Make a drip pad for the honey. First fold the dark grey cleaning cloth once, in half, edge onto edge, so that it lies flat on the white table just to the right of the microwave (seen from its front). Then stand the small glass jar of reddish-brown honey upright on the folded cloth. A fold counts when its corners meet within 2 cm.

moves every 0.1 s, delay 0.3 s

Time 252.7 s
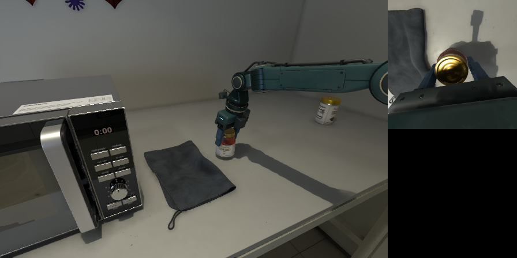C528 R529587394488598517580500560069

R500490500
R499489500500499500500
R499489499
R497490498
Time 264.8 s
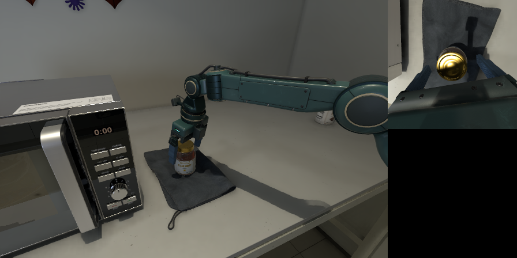C528 R494585372484598513562500578110

R506469495499501500500
R509471494
R513474492500502500500
R517477491
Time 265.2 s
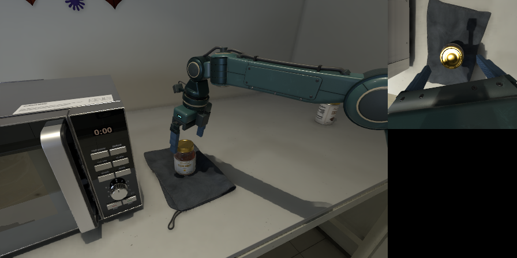C528 R496573371484598514563500578110

R521478489
R525480488500501500500
R528482486
R531484486500501500500
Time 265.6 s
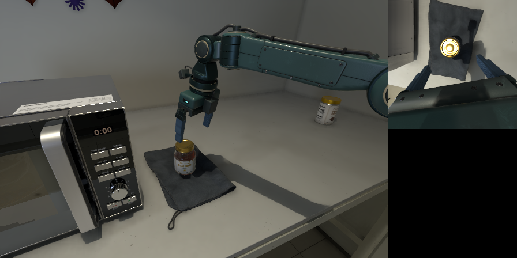C528 R501563368484598514565500576110

R532487486500501499500
R532491486
R530494486500501500500
R528496488500501500500
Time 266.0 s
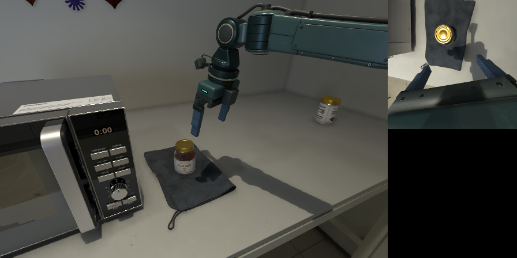C528 R513556363484598514566500576110

R524497489
R516499493
R508499496
hold
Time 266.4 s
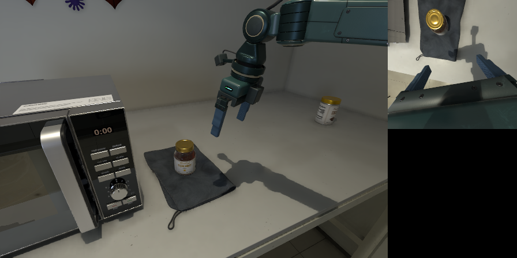C528 R524554357484598515566500575110

hold
hold
hold
hold
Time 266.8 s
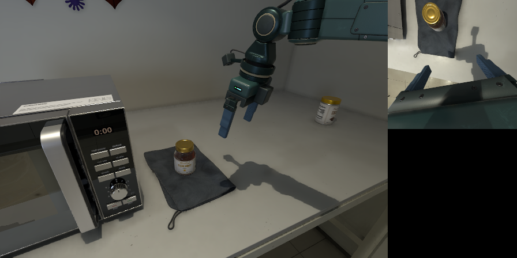C528 R528554356485598514567499575110

hold
hold
hold
hold
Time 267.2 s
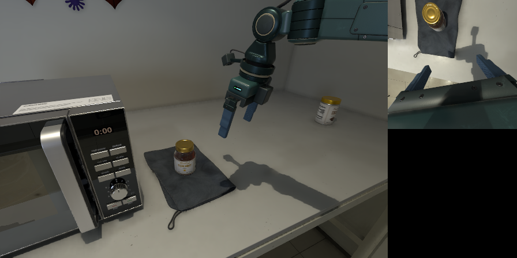C528 R527554356485598514566499575110

hold
hold
hold
hold
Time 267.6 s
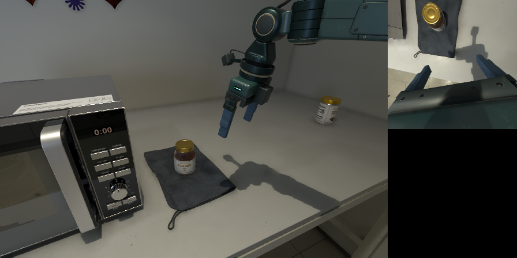C528 R527554356485598514567499575110

done
